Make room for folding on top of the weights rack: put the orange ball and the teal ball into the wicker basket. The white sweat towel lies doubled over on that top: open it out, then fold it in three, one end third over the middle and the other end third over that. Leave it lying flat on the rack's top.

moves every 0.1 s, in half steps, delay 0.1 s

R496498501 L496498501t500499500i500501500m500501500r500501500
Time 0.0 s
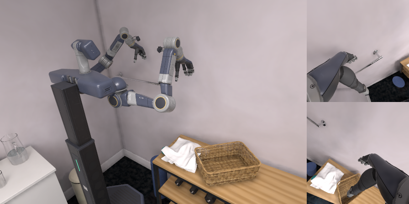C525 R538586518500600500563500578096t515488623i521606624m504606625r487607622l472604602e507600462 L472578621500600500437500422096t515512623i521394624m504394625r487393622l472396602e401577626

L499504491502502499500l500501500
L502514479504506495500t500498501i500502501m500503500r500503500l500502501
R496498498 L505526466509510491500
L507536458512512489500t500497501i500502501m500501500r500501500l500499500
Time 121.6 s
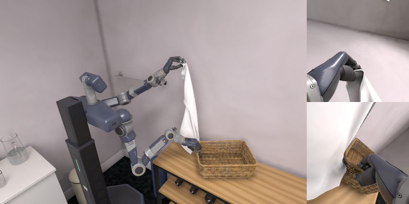C525 R559721513534594498594466494002t516540622i519557624m504558623r488558623l473562609e458727490 L546572551600499496501600500000t514461625i521449626m503449626r488453622l472451610e435641582

L489484508500496493500
L489484505500496493500
L489484505501496494500e501502494
L487484507501496494500
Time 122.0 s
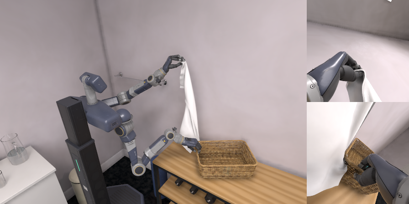C525 R559721513534594498594466494002t516540622i518557624m504558623r488558623l473562609e458727490 L546570553600495499505600500000t514461625i521449626m503449626r488453622l472451610e435640582

L487484507
L487484507499498496500
L487484507498496494500e501502492
L488486504
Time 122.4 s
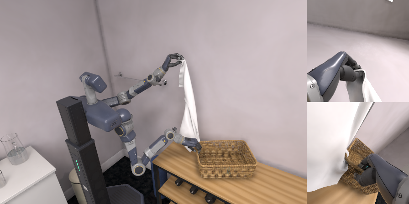C525 R559721513534594498594466494002t516540622i518557624m504558623r488558623l473562609e458726490 L544567554600492501508600499000t514461625i521449626m503449626r488453622l472451610e435640581

L490488503500498497500
L490492503502498496500
L492494503
hold
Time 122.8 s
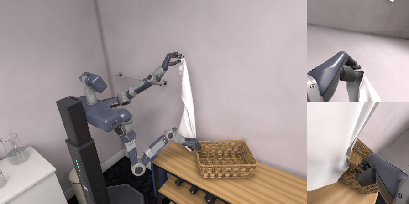C525 R559721514534594498594466494002t516540622i518557624m504558623r488558623l473562609e458727490 L544566555600491502509600500000t514461625i521449626m503449626r488453622l472451610e435640581

hold
hold
hold
hold
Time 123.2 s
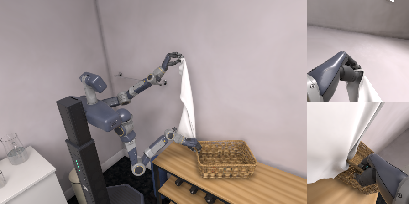C525 R559722514534594498594466495002t516540622i518557624m504558623r488558623l473562609e457727490 L544566555600491502509600500000t514461625i521449626m503449626r488453622l472451610e435640581

hold
hold
hold
hold
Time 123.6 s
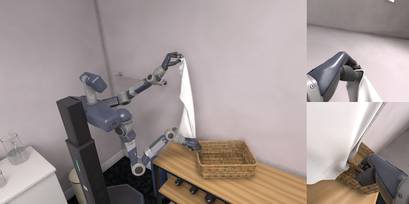C525 R559722514534594498594466495002t516540622i518557624m504558623r488558623l473562609e457727490 L544566555600491502509600500000t514461625i521449626m503449626r488453622l472451610e435640581

hold
hold
hold
hold
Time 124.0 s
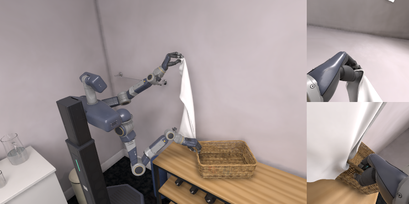C525 R559722514534594498594466495002t516540622i518557624m504558623r488558623l473562609e457727490 L544566555600491502509600500000t514461625i521449626m503449626r488453622l472451610e435640581

hold
hold
hold
hold
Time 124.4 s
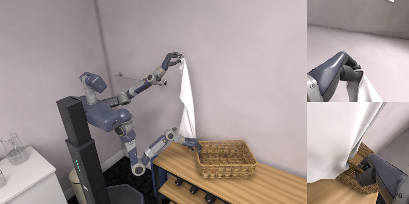C525 R559722514534594498594466495002t516540622i518557624m504558623r488558623l473562609e457727490 L544566555600491502509600500000t514461625i521449626m503449626r488453622l472451610e435640581

hold
hold
hold
hold
hold
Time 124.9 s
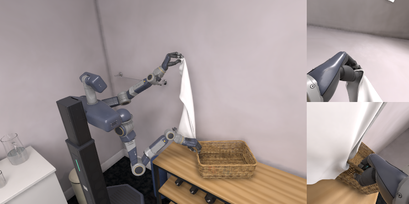C525 R559722514534594498594466495002t516540622i518557624m504558623r488558623l473562609e457727490 L544566555600491502509600500000t514461625i521449626m503449626r488453622l472451610e435640581

hold
hold
hold
hold
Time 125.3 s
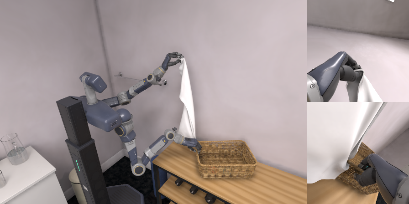C525 R559722514534594498594466495002t516540622i518557624m504558623r488558623l473562609e457727490 L544566555600491502509600500000t514461625i521449626m503449626r488453622l472451610e435640581

hold
hold
hold
Rt502521491i502482492m500495498r499497498
hold
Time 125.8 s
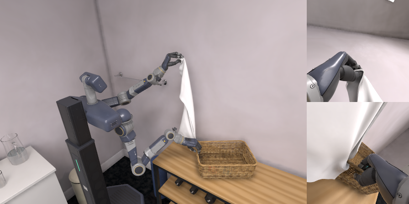C525 R559722514534594498594466495002t516540622i519557624m504558623r488558623l473562609e457727490 L544566555600491502509600500000t514461625i521449626m503449626r488453622l472451610e435640581

hold
Ri499484493
hold
hold
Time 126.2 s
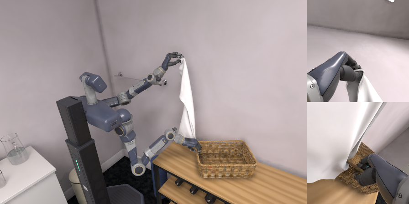C525 R559722513534594498594466494002t517540622i523557624m504558624r487558622l473562609e457727490 L544566555600491502509600500000t514461625i521449626m503449626r488453622l472451610e435640581

hold
hold
hold
hold
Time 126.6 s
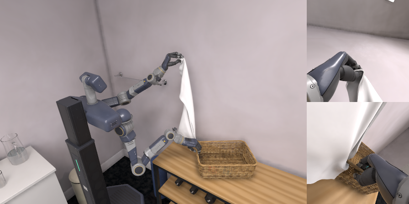C525 R559722513534594498594466494002t517540622i523557624m504558624r487558622l473562609e457727490 L544566555600491502509600500000t514461625i521449626m503449626r488453622l472451610e435640581

hold
hold
hold
hold
hold
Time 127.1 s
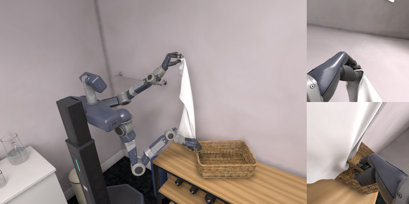C525 R559722513534594498594466494002t517540622i523557624m504558624r487558622l473562609e457727490 L544566555600491502509600500000t514461625i521449626m503449626r488453622l472451610e435640581

hold
hold
Rt500521491i497483492r501497499
hold
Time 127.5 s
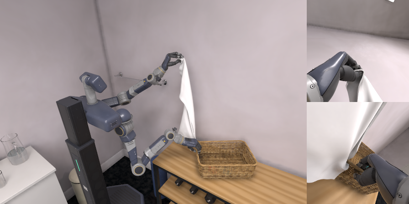C525 R559722513534594498594466494002t516540622i521557624m504558624r487558622l473562609e457727490 L544566555600491502509600500000t514461625i521449626m503449626r488453622l472451610e435640581

hold
hold
hold
hold
hold
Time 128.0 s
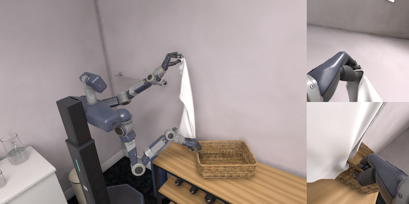C525 R559722514534594498594466494002t516540622i520557624m504558624r487558622l473562609e457727490 L544566555600491502509600500000t514461625i521449626m503449626r488453622l472451610e435640581

hold
hold
hold
hold
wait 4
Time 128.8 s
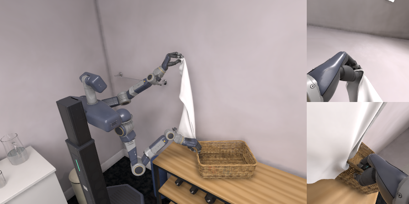C525 R559722514534594498594466494002t516540622i520557624m504558624r487558622l473562609e457727490 L544566555600491502509600500000t514461625i521449626m503449626r488453622l472451610e435640581

hold
hold
hold
hold
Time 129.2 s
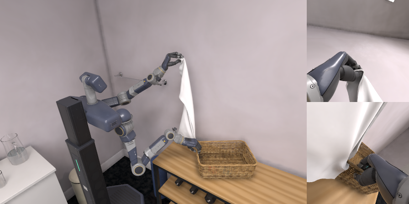C525 R559722514534594498594466494002t516540622i520557624m504558624r487558622l473562609e457727490 L544566555600491502509600500000t514461625i521449626m503449626r488453622l472451610e435640581

Rt499521491m501494497
hold
hold
hold
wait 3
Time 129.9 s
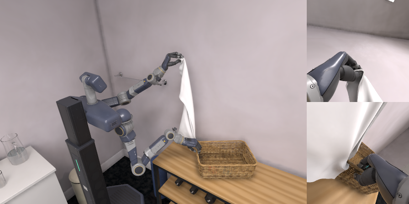C525 R559722514534594498594466494002t516540622i520557624m505558624r487558622l473562609e457727490 L544566555600491502509600500000t514461625i521449626m503449626r488453622l472451610e435640581

hold
hold
hold
hold
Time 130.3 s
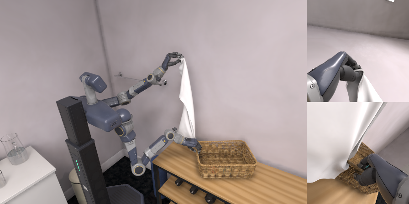C525 R559722514534594498594466494002t516540622i520557624m505558624r487558622l473562609e457727490 L544566555600491502509600500000t514461625i521449626m503449626r488453622l472451610e435640581

hold
hold
hold
hold
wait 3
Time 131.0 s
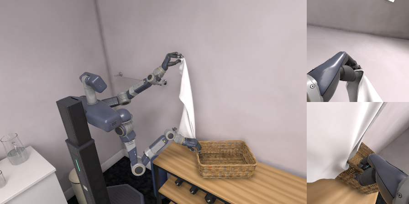C525 R559722514534594498594466494002t516540622i520557624m505558624r487558622l473562609e457727490 L544566555600491502509600500000t514461625i521449626m503449626r488453622l472451610e435640581

hold
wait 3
Le503512488
Le506518481
Le506516481
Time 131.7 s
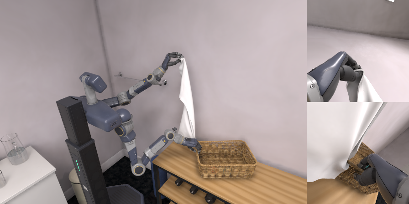C525 R559722514534594498594466494002t516540622i520557624m505558624r487558622l473562609e457727490 L544566555600491502509600500000t514461625i521449626m503449626r488453622l472451610e436642579

Ri500482491m500494497r501498500 L492496499499500498500e504512482
hold
L493496500500500497500e501504494
Rt499521490i495484492r500497499 L492492503501498494500
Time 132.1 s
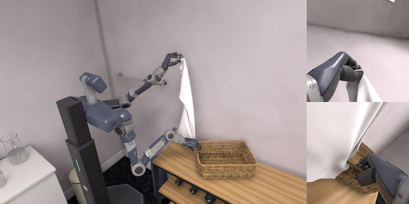C525 R559722513534594498594466494002t517539623i526556624m504557623r488558623l473562609e458727490 L544566555600490502510600500000t514461625i521449626m503449626r488453622l472451610e436644576

L489492505501498494500
L487490507500498493500
L489488508499496491500
Ri497482492 L489486508500496490500
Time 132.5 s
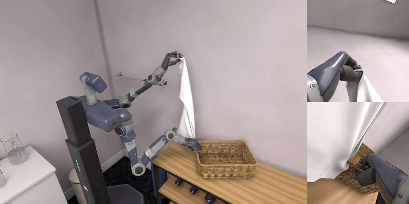C525 R559722514534594498594466494002t516540622i523557624m504558623r488558623l473562609e457727490 L543564556599486504514599500000t514461625i521449626m503449626r488453622l472451610e436644577

L487486509500496490500
L487488512500496490500
L487488509500498490500
L487488507500498490500
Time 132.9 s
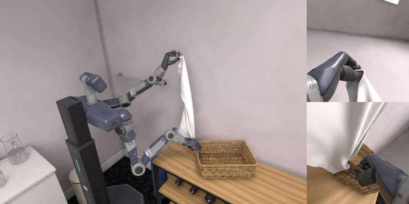C525 R559722514534594498594466494002t514540622i519557624m504558623r488558623l473562609e458727490 L542562559598479506521598501000t514461625i521449626m503449626r488453622l472451610e436642579

Rt503521491i501482491 L487488507501496492500
L489488505500496493500
L491490504e500498493
L491492501499500496500
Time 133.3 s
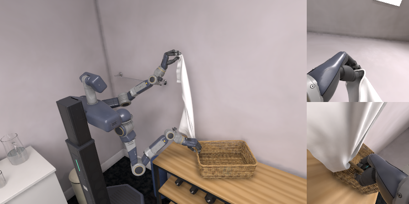C525 R559722513534594498594466494002t516540622i524557624m504558623r488558623l473562609e458727490 L541561560597475508525597501000t514461625i521449626m503449626r488453622l472451610e436642578

R497504500
hold
hold
hold
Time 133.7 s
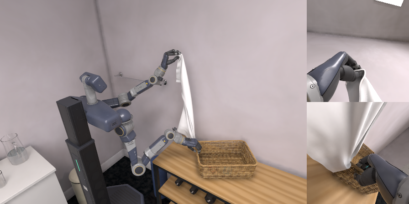C525 R559722513534594498594466494002t516540622i524557624m504558623r488558623l473562609e458727490 L541561560596475508525597501000t514461625i521449626m503449626r488453622l472451610e436642578

hold
hold
L493496500
hold
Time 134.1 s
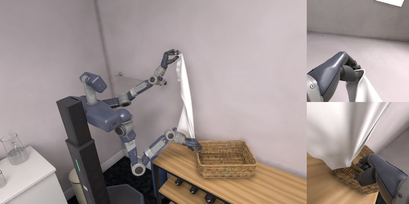C525 R559722513534594498594466494002t516540622i524557624m504558623r488558623l473562609e457727490 L541560560596474508526597501000t514461625i521449626m503449626r488453622l472451610e436642578

hold
hold
hold
hold
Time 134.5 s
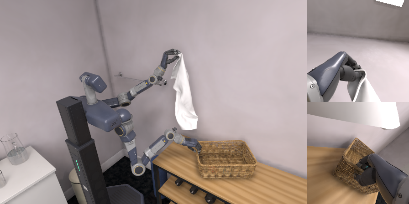C525 R559722513534594498594466494002t516540622i524557624m504558623r488558623l473562609e457727490 L540560560596474508526597501000t514461625i521449626m503449626r488453622l472451610e436641578

hold
Rt502521490i496481491r501497499
hold
hold
